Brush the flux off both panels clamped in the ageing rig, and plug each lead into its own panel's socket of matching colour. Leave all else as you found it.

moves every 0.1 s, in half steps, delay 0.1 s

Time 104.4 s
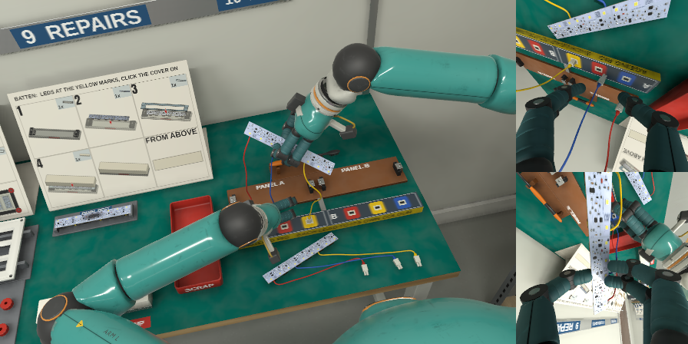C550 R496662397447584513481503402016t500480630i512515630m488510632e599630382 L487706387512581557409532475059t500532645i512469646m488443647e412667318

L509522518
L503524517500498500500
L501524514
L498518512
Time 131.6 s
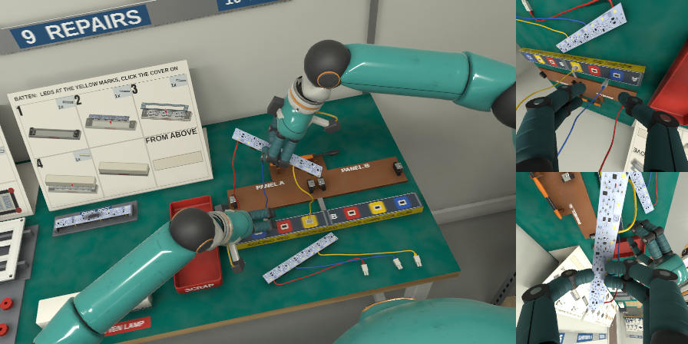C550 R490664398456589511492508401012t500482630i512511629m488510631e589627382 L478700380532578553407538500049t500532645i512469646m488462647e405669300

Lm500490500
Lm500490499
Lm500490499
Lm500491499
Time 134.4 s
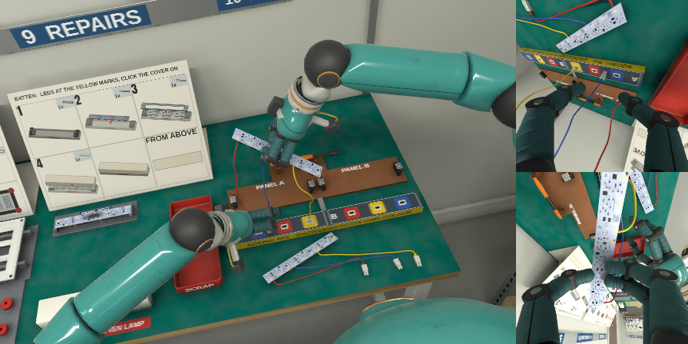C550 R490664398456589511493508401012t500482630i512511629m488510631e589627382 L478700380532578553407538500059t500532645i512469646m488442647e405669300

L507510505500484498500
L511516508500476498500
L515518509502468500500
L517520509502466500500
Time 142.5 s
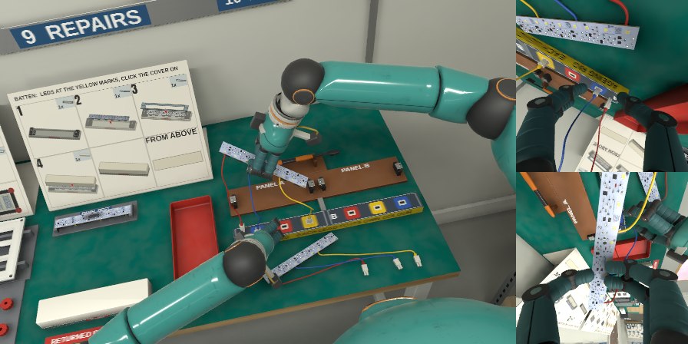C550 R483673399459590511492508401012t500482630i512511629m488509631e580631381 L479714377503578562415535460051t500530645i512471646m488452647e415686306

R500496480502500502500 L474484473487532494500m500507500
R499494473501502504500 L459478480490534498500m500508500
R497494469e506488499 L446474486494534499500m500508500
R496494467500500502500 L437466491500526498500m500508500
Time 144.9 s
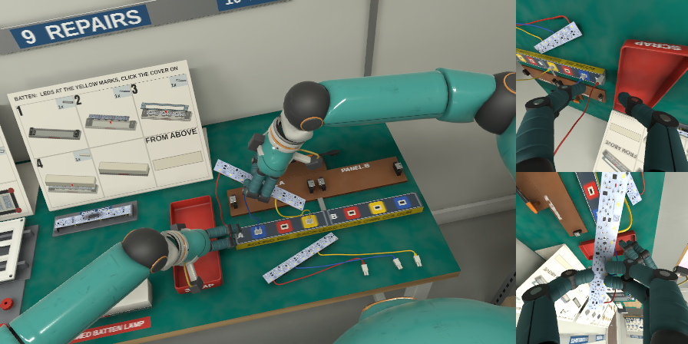C550 R481671385455588512490509401012t500482630i512511629m488509631e582628381 L458701371528581552407537493058t500532645i512469646m488443647e399644280

hold
hold
hold
hold
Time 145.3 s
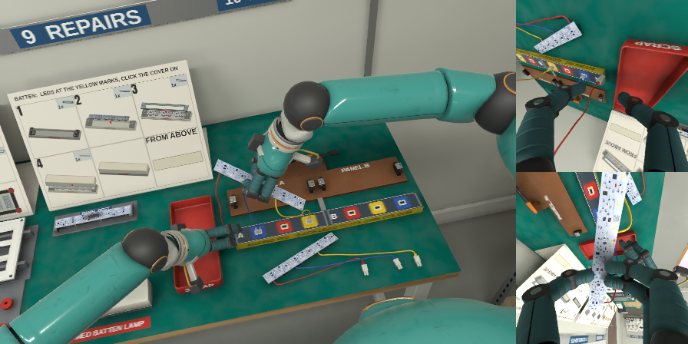C550 R481671385455588512490509401012t500482630i512511629m488509631e582628381 L458701371528581552407537493058t500532645i512469646m488443647e399644280

hold
hold
hold
hold
L507510505506496503500
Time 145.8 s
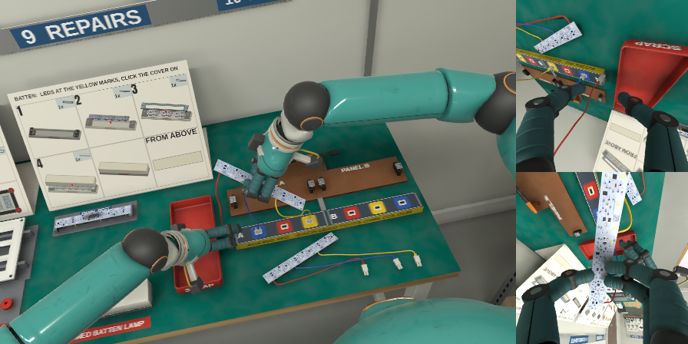C550 R481671385455588512490509401012t500482630i512511629m488509631e582628381 L458701371528581552407537493058t500532645i512469646m488443647e399644280

L514520511511490506500
L520530516517484507500
L523532520519480509500
L520528522515486507500
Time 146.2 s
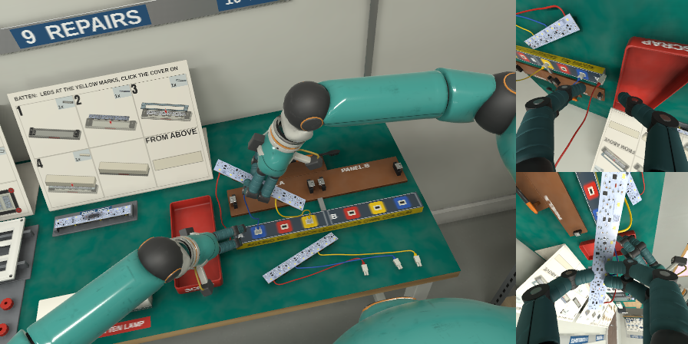C550 R481671385455588512490509401012t500482630i512511629m488509631e582628381 L460705373521577560407534489059t500532645i512469646m488443647e399654282

L514524523508492503500
L506524521
L502522521
L499518516
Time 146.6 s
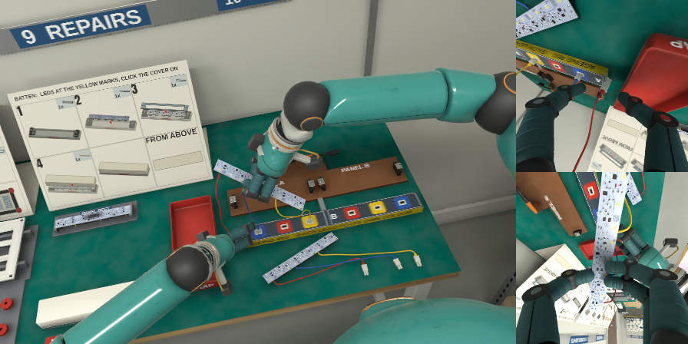C550 R481671385455588513490509401012t500482630i512511629m488509631e582628381 L464711379514574566407532484059t500532645i512469646m488443647e403669287

L500512510
L501506504
hold
hold
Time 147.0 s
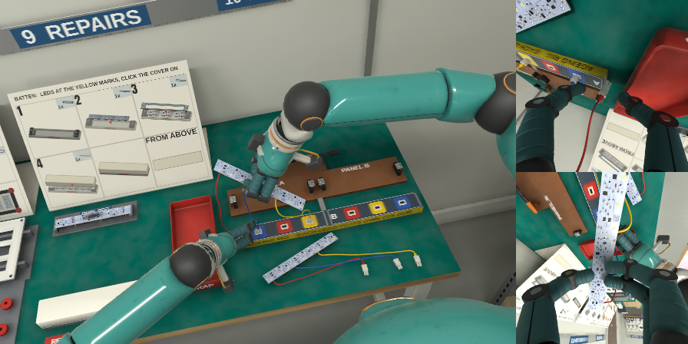C550 R481671385455588512490509401012t500482630i512511629m488509631e582628381 L464714381514574566407532484059t500532645i512469646m488443647e404672288

L498500498
hold
L500498498
hold
hold
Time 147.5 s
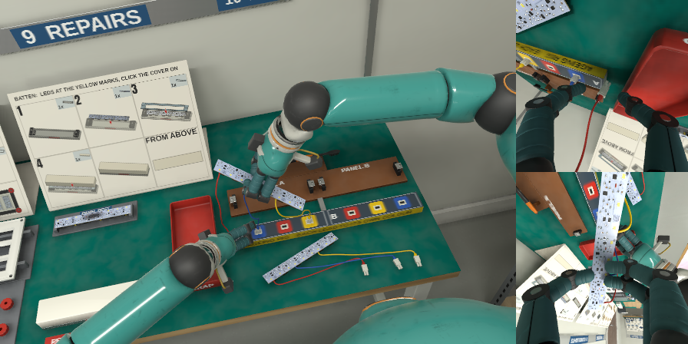C550 R481671385455588512490509401012t500482630i512511629m488509631e582628381 L464714381514574566407532484059t500532645i512469646m488443647e403671288

hold
Lt500495502i500504501
Lt500489498i500509498
Lt500488498i500509498
Lt500487497i500509498
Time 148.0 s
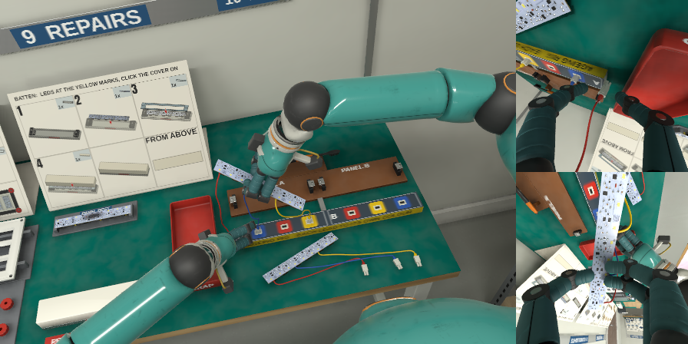C550 R481671385455588512490509401012t500482630i512511629m488509631e582628381 L464714381514574566407532484049t500525645i512474646m488443647e403671288

Lt500490498i500509497
Lt500490498i500509497
Lt500490498i500509497
Lt500491498i500509497
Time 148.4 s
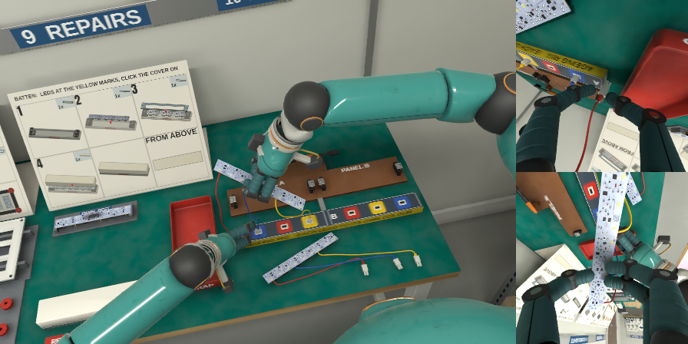C550 R481671385455588512490509401012t500482630i512511629m488509631e582628381 L464714381514574566407532484032t500512642i512485642m488443647e403671288

Lt500491497i500509496
Lt500491497
Lt500491497i500508496
hold
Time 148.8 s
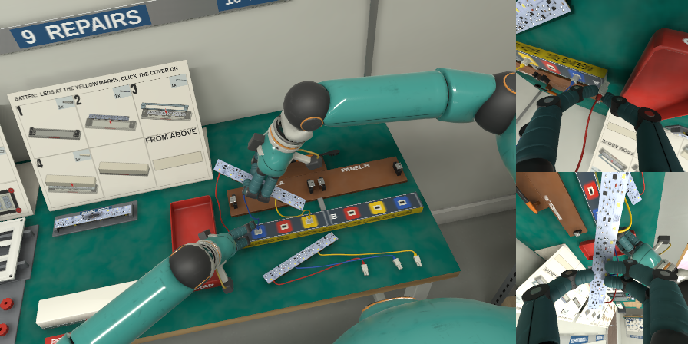C550 R481671385455588512490509401012t500482630i512511629m488509631e582628381 L464714381514574566407532484025t500508642i512487641m488443647e403671288

Lm500508500
Li500509496m500510501
Lm500510501
Lm500510500
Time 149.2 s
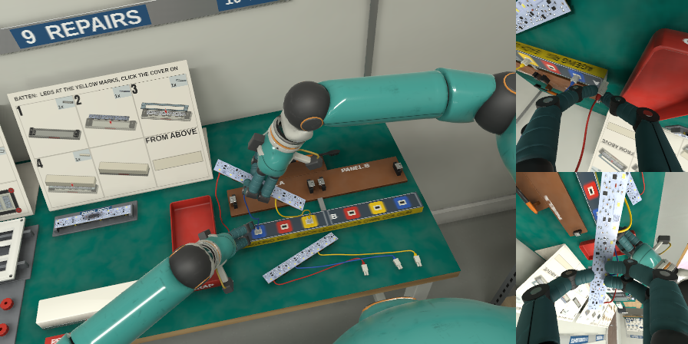C550 R481671385455588512490509401012t500482630i512511629m488509631e582628381 L464714381514574566407532484021t500507642i512487641m488450647e403671288

Lm500510500
Lm500510500
Li500509497m500509500
Lm500509500
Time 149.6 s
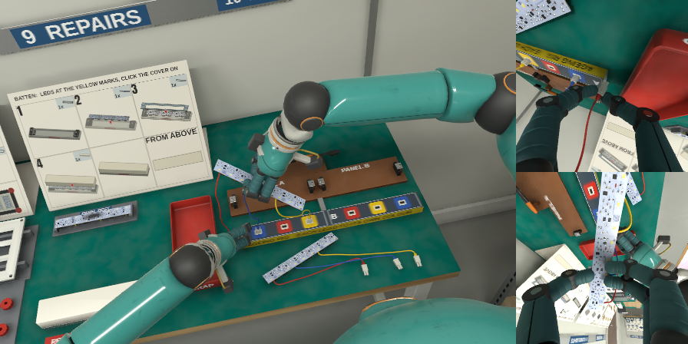C550 R481671385455588512490509401012t500482630i512511629m488509631e582628381 L464714381514574566407532484016t500507643i512487641m488460647e403671288

hold
hold
hold
hold
R505502509501496496500
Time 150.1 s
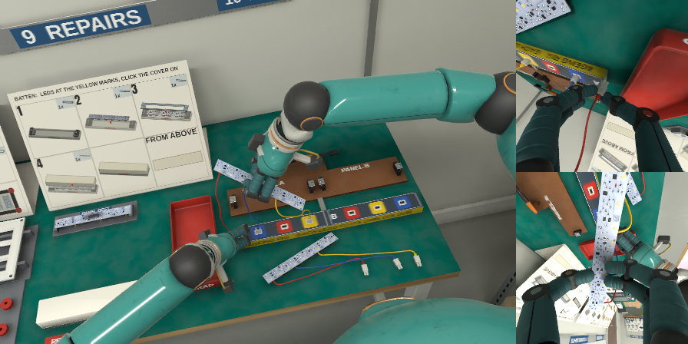C550 R481671385455588512490509401012t500482630i512511629m488509631e582628381 L464714381514574566407532484012t500507642i512486642m488468647e403671288

R511504518500494490500 L500500498
R515504527497490481500 L501498494498504502500
R521504532496486477500 L504494487496508501500
R522506534496484475500 L511490482491512503500
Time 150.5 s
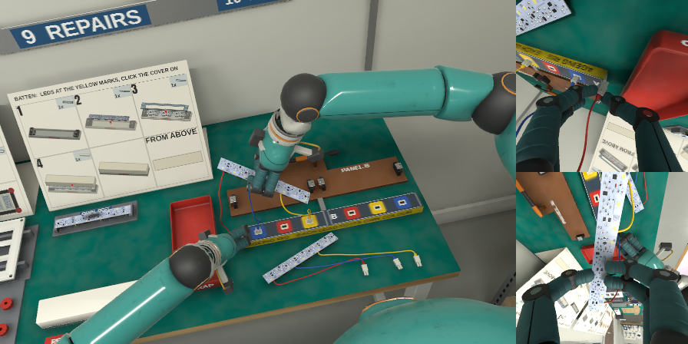C550 R484671388462592510496509400012t500482630i512511629m488509631e580628381 L464713380514574566406531485012t500507643i512486642m488468647e403671288

R522508536499486473500 L520490481489512502500
R522508536498486475500 L535490486491510503500
R524508537498484475500 L548492490
R526506537498484475500 L561496499498496500500
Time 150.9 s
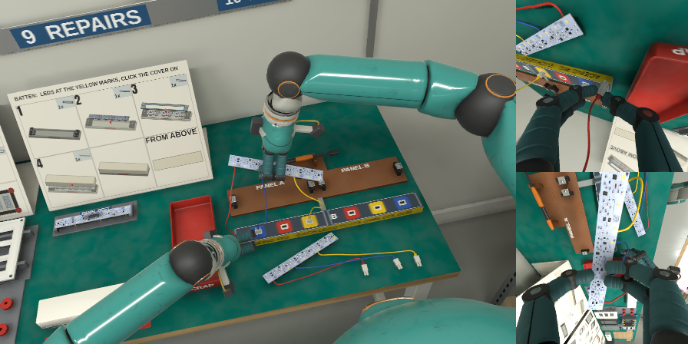C550 R489673396479598504509506401012t500482630i512511629m488509631e574627379 L469711376518578560405529491012t500507643i512486642m488468647e403668291

R524506535498486475500 L566498506499486496500
R517506527498490479500 L565500512501478496500
R511504520499492486500 L562500517503472496500
R506500511 L553500524505470495500
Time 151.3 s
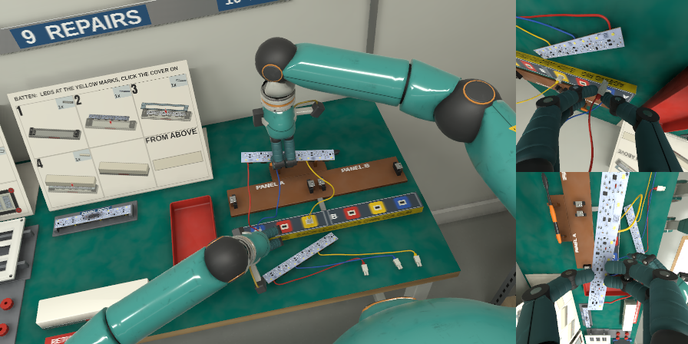C550 R494675403496600500520501402012t500482630i512511629m488509631e565626376 L482711377514578560406530482012t500507642i512486642m488468647e411681304

L543500530507470495500
R500500500502500498500 L528502536511472498500
L516504537512474500500
R500500500 L507506538512476500500
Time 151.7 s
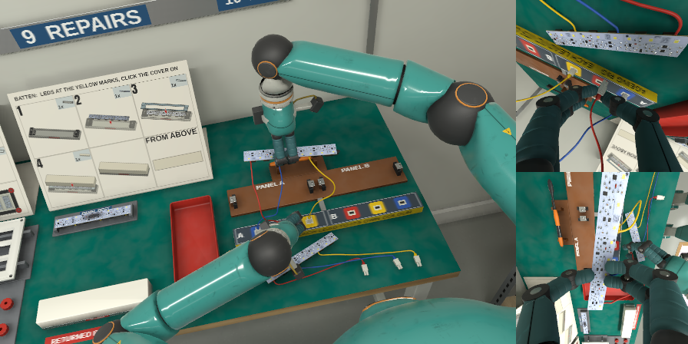C550 R495675405500600500522501402012t500482630i512511629m488509631e563626375 L492711384502575567414535463012t500506642i512486642m488468647e425692317

L501504539512480500500
L499504530510484500500
L500504520508488501500
L500502510
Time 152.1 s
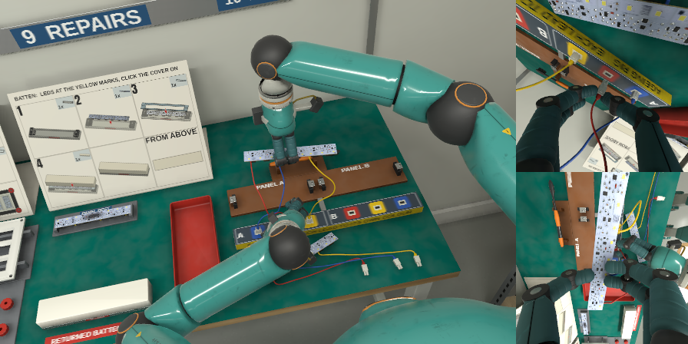C550 R495675405500600501522501402012t500482630i512511629m488509631e563626375 L492712392491569572420538453012t500506642i512486642m488468647e432696322

L499500504
hold
hold
L498510502
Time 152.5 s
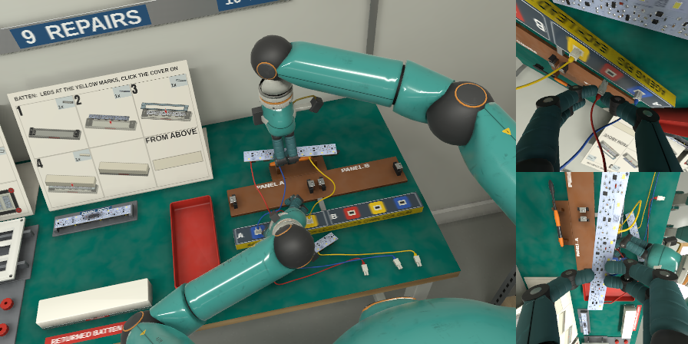C550 R495675405500600501522501402012t500482630i512511629m488509631e563626375 L492712393488567573421539452012t500506642i512486642m488468647e434697322

L498520502
L498520500
L500514500
L500508500
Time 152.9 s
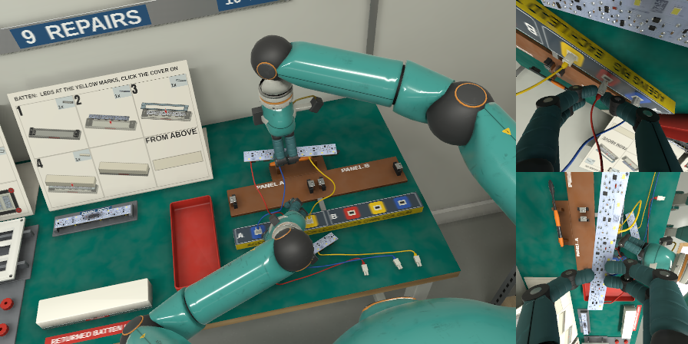C550 R495675405500600501522501402012t500482630i512511629m488509631e563626375 L492716393488568573421539452012t500506642i512486642m488468647e433697321

L500508500
L500508500
L500508500
hold
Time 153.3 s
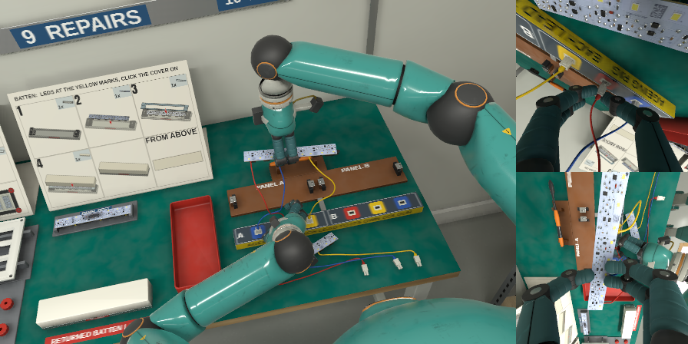C550 R495675405500600501522501402012t500482630i512511629m488509631e563626375 L492717393489567573421539452012t500506642i512486642m488468647e433698320

hold
hold
L500506500
L500508500
L500508500
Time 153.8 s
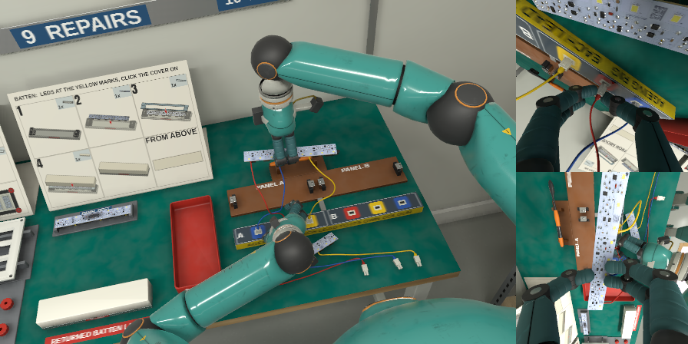C550 R495675405500600501522501402012t500482630i512511629m488509631e563626375 L492718393489567573421539452012t500506642i512486642m488468647e433698320

L500510500
L500512500
L500514498
hold
